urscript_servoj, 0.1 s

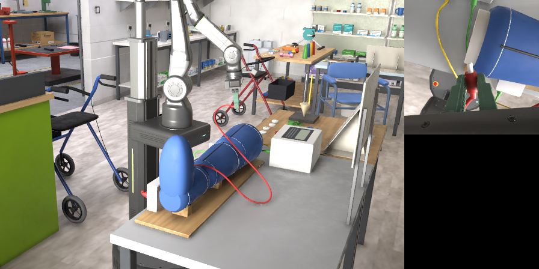R joints -25 6 122 0 45 -5, 340 61 246, 12 6 -99, 51 -86 1, 15. Torso joints 495. Base. Camera 1315 -1582 737, -55 78 -31, 81 58 3
servoj([-0.4425, 0.1105, 2.1227, 0.0004, 0.7789, -0.0944])
rq_move(221)
set_torso([0.495])
set_base([0.000, 0.000, 0.0000])

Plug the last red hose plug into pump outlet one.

servoj([-0.6229, 0.1998, 2.1199, -0.0407, 0.6802, 0.2131])
rq_move(254)
set_base([0.000, 0.000, 0.0001])
